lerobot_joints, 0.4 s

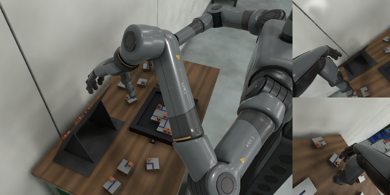R joints 62 48 -72 99 47 -100 124, 612 -179 87, -3 5 -100, 49 -87 -5, 56, tips 17 10 124, 27 83 125, 6 83 124, -13 40 66. L joints 21 75 16 126 76 -99 37, 493 353 376, 0 0 -100, -100 0 0, 96, tips 17 13 122, 29 -106 123, 6 -107 125, -18 -107 121. Torso joints 688. Base. Camera 194 770 836, 30 -65 -70, -91 -41 -1
{"right_j1.pos": 62.4, "right_j2.pos": 47.8, "right_j3.pos": -72.2, "right_j4.pos": 99.2, "right_j5.pos": 46.9, "right_j6.pos": -100.4, "right_j7.pos": 123.9, "right_grip.pos": 59, "right_thumb_x.pos": 16.5, "right_thumb_y.pos": 10.1, "right_thumb_z.pos": 123.9, "right_index_x.pos": 26.8, "right_index_y.pos": 83.1, "right_index_z.pos": 124.8, "right_middle_x.pos": 5.6, "right_middle_y.pos": 82.9, "right_middle_z.pos": 124.3, "right_ring_x.pos": -13.1, "right_ring_y.pos": 40.0, "right_ring_z.pos": 66.4, "left_j1.pos": 21.4, "left_j2.pos": 75.0, "left_j3.pos": 16.3, "left_j4.pos": 126.4, "left_j5.pos": 75.5, "left_j6.pos": -99.4, "left_j7.pos": 36.5, "left_grip.pos": 100, "left_thumb_x.pos": 16.8, "left_thumb_y.pos": 12.6, "left_thumb_z.pos": 122.0, "left_index_x.pos": 29.1, "left_index_y.pos": -106.0, "left_index_z.pos": 123.5, "left_middle_x.pos": 5.6, "left_middle_y.pos": -106.9, "left_middle_z.pos": 124.6, "left_ring_x.pos": -18.0, "left_ring_y.pos": -107.0, "left_ring_z.pos": 121.0, "t1.pos": 688.4, "forward.pos": 0.0, "left.pos": 0.0, "turn_left.pos": 0.0}

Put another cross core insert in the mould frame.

{"right_j1.pos": 61.9, "right_j2.pos": 45.4, "right_j3.pos": -74.1, "right_j4.pos": 88.8, "right_j5.pos": 44.5, "right_j6.pos": -98.3, "right_j7.pos": 125.2, "right_grip.pos": 58, "right_thumb_x.pos": 16.6, "right_thumb_y.pos": 10.0, "right_thumb_z.pos": 123.9, "right_index_x.pos": 26.7, "right_index_y.pos": 82.5, "right_index_z.pos": 124.3, "right_middle_x.pos": 5.6, "right_middle_y.pos": 82.7, "right_middle_z.pos": 124.3, "right_ring_x.pos": -13.3, "right_ring_y.pos": 40.4, "right_ring_z.pos": 65.7, "left_j1.pos": 21.2, "left_j2.pos": 75.0, "left_j3.pos": 16.5, "left_j4.pos": 126.5, "left_j5.pos": 75.5, "left_j6.pos": -99.4, "left_j7.pos": 36.5, "left_grip.pos": 100, "left_thumb_x.pos": 16.8, "left_thumb_y.pos": 12.6, "left_thumb_z.pos": 122.0, "left_index_x.pos": 29.1, "left_index_y.pos": -106.0, "left_index_z.pos": 123.5, "left_middle_x.pos": 5.6, "left_middle_y.pos": -106.9, "left_middle_z.pos": 124.6, "left_ring_x.pos": -18.0, "left_ring_y.pos": -107.0, "left_ring_z.pos": 121.0, "t1.pos": 688.6, "forward.pos": 0.0, "left.pos": 0.0, "turn_left.pos": 0.0}
